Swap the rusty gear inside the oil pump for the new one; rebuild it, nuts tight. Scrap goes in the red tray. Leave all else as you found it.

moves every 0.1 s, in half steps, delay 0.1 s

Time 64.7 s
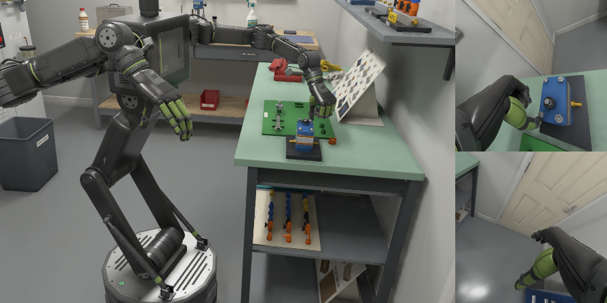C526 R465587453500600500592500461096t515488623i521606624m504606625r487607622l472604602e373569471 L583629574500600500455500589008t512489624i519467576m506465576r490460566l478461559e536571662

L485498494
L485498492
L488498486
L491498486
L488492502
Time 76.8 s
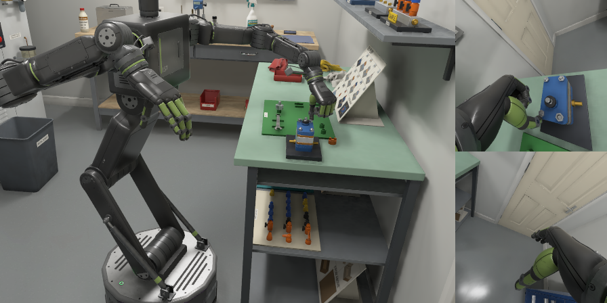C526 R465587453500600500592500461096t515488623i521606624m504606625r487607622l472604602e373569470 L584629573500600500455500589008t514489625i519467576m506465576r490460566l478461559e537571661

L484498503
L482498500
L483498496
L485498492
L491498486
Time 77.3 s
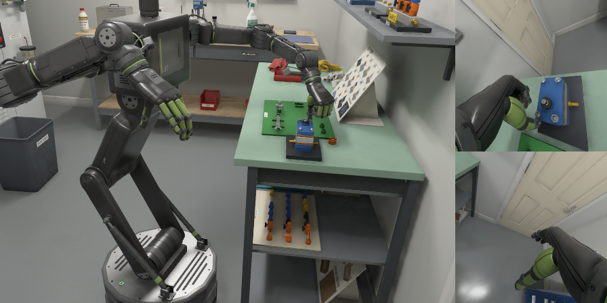C526 R465587454500600500592500461096t515488623i521606624m504606625r487607622l472604602e373569471 L581629574500600500455500589009t511490624i519467576m506465576r490460566l478461559e536571662

L493498485
L489494499
L486490514
L506490523
L528496524
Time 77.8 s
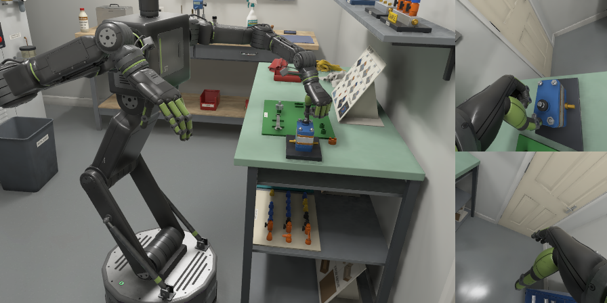C526 R465587453500600500592500461096t515488623i521606624m504606625r487607622l472604602e373569470 L579628573500600500455500589008t514489625i519467576m506465576r490460566l478461559e536571663

L527502504
L516506484
L501504489e506498485
L490500501e500492503
L484498503
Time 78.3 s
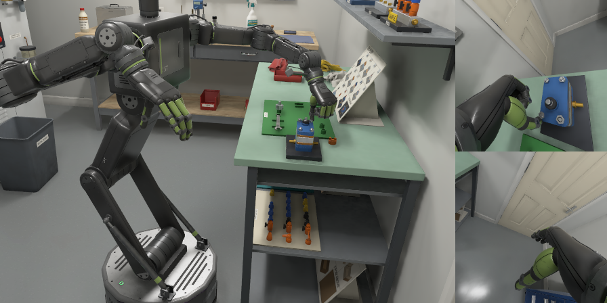C526 R465587453500600500592500461096t515488623i521606624m504606625r487607622l472604602e373569470 L584629573500600500455500589008t513489624i519467576m506465576r490460566l478461559e537571661

L484498500
L489498499
hold
hold
hold
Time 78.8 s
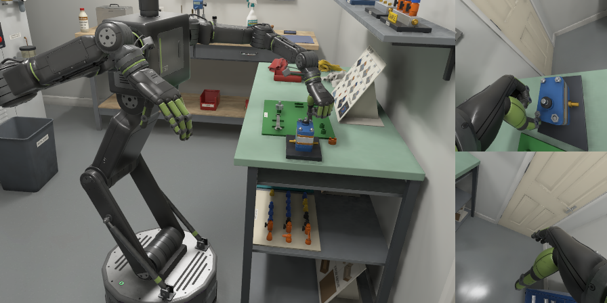C526 R465587454500600500592500461096t515488623i521606624m504606625r487607622l472604602e373569471 L582629574500600500455500589008t511489624i519467576m506465576r490460566l478461559e536570662

L493496495
L488496492
L488498486
L493496485
L489494499
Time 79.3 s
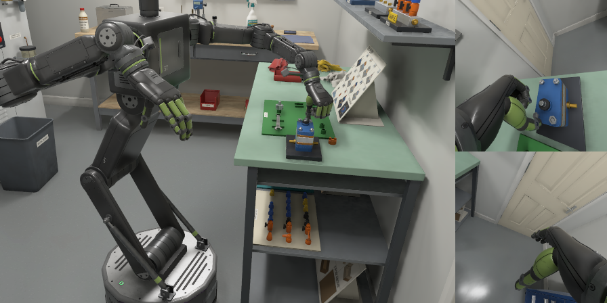C526 R465587454500600500592500461096t515488623i521606624m504606625r487607622l472604602e373569471 L581629572500600500455500589012t511494624i519467576m506465576r490460566l478461559e537570661

L486490514
L506490523
L529494523
L529502504
L516506484
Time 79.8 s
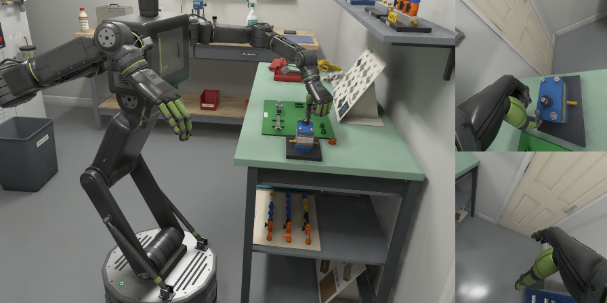C526 R465587453500600500592500461096t515488623i521606624m504606625r487607622l472604602e373569471 L582628575500600500455500589006t515487625i519467576m506465576r490460566l478461559e536570664

L501504489
L489500499
L484498503
L483498501
L483498496
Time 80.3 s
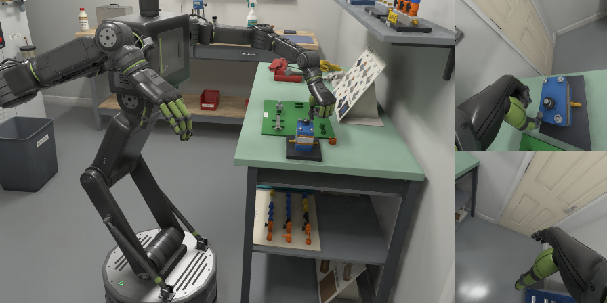C526 R465587453500600500592500461096t515488623i521606624m504606625r487607622l472604602e373569471 L583629574500600500455500589008t511489624i519467576m506465576r490460566l478461559e536571662

L485498492
L488498486
L491498486
L489494499
L486490514
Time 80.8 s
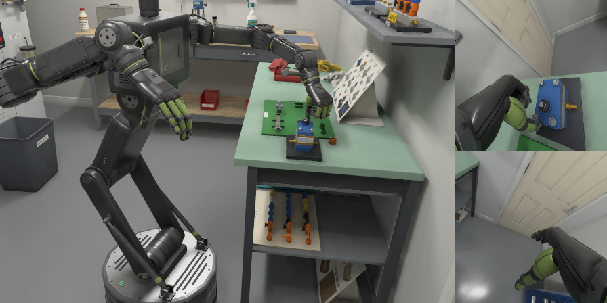C526 R465587454500600500592500461096t515488623i521606624m504606625r487607622l472604602e373569471 L580629572500600500455500589013t511494624i519467576m506465576r490460566l478461559e536571662

L505490522
L528496524
L528502505
L517506486e509500474
L503504487e506496485
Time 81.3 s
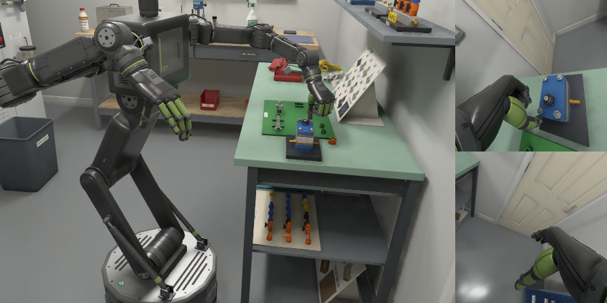C526 R465587453500600500592500461096t515488623i521606624m504606625r487607622l472604602e373569471 L583628575500600500455500589006t515487625i519467576m506465576r490460566l478461559e536571663

L490498498
L484498503
L483498501
L483498496
L484498490
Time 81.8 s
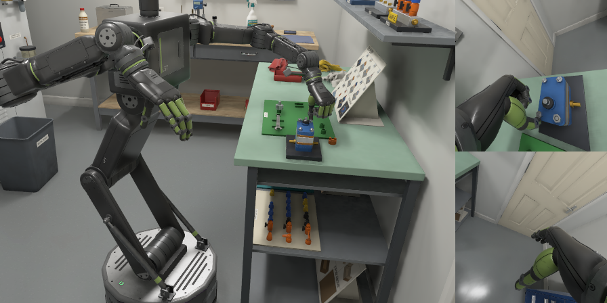C526 R465587453500600500592500461096t515488623i521606624m504606625r487607622l472604602e373569471 L583629574500600500455500589008t511489624i519467576m506465576r490460566l478461559e536570662

L488498486
L491496486
L489492499
L486490514
L504490523
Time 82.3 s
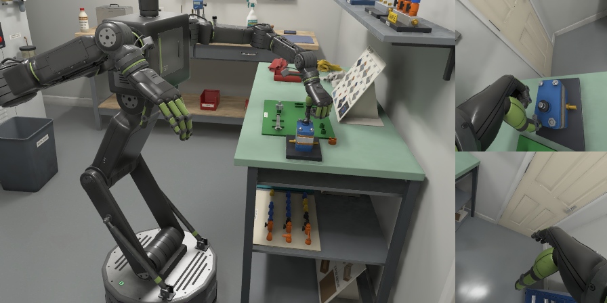C526 R465587453500600500592500461096t515488623i521606624m504606625r487607622l472604602e373568471 L580629572500600500455500589012t511493624i519467576m506465576r490460566l478461559e536570662

L528496524
L529502504
L517506486
L501504489
L489500499
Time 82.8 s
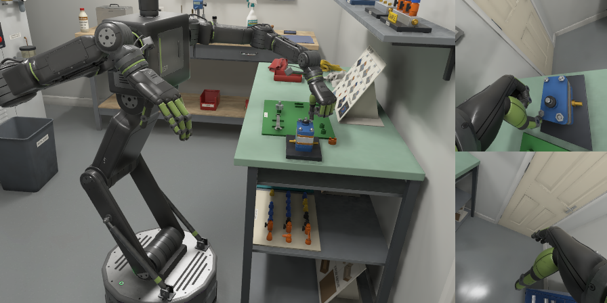C526 R465587453500600500592500461096t515488623i521606624m504606625r487607622l472604602e373568471 L584629574500600500455500589007t514488625i519467576m506465576r490460566l478461559e537571661

L484498503
L482498500
L483498496
L485498492
L490498488
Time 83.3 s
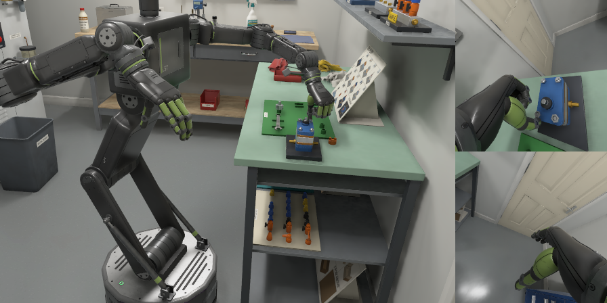C526 R465587454500600500592500461096t515488623i521606624m504606625r487607622l472604602e373569471 L582629574500600500455500589009t511490624i519467576m506465576r490460566l478461559e536571662

L494498487
L489494499
L486490514
L505490522
L528496524e500494503
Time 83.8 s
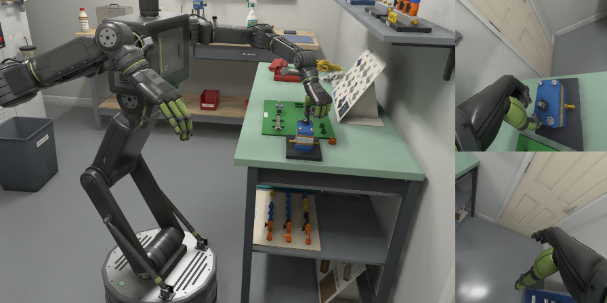C526 R465587453500600500592500461096t515488623i521606624m504606625r487607622l472604602e373568471 L579628574500600500455500589007t515488625i519467576m506465576r490460566l478461559e536571664

L528502505
L517504486
L501504489
L489500499
L484498503
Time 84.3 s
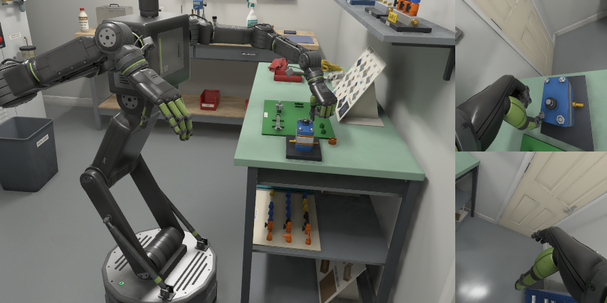C526 R465587453500600500592500461096t515488623i521606624m504606625r487607622l472604602e373569470 L584629574500600500455500589007t512488624i519467576m506465576r490460566l478461559e537570661

L482498500
L482498497
L484498490
L491498486
L494498484
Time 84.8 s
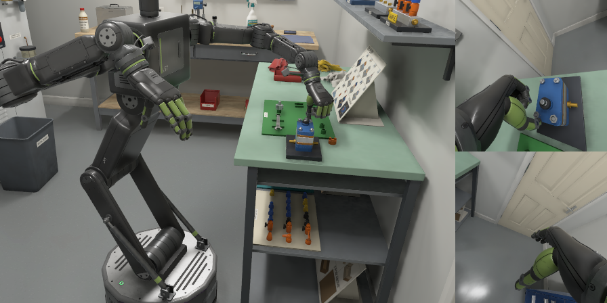C526 R465587454500600499592500461096t515488623i521606624m504606625r487607622l472604602e373569471 L581629573500600500455500589010t512491624i519467576m506465576r490460566l478461559e536570662

hold
L496496493
hold
hold
L490492506
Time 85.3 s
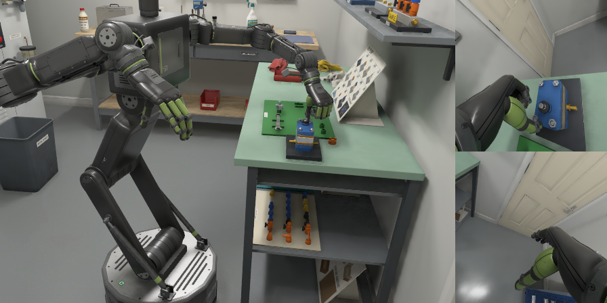C526 R465587454500600500592500461096t515488623i521606624m504606625r487607622l472604602e373569470 L581629572500600500455500589016t511497624i519467576m506465576r490460566l478461559e537570661

L485488520
L505488527
L530494530
L532502513
L519506492
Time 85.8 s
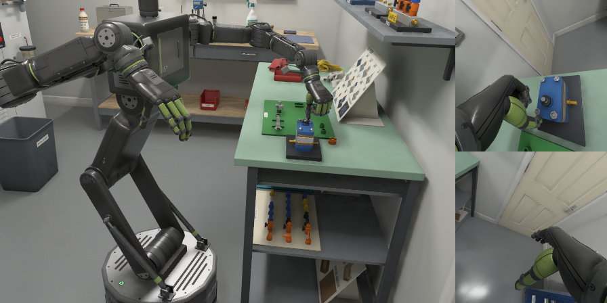C526 R465587453500600500592500461096t515488623i521606624m504606625r487607622l472604602e373569471 L582628576500600500455500589006t515487625i519467576m506465576r490460566l478461559e536570664

L496504483
L477500485
L473498486
L474498485e502492496
L476496484
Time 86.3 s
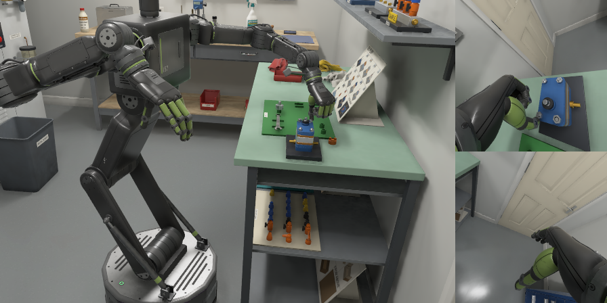C526 R465587454500600500592500461096t515488623i521606624m504606625r487607622l472604602e373569471 L582629573501600500455500589008t506489624i519467576m506465576r490460566l478461559e536570662

L476492486
L483490501
L495490525
L518494534
L538498533
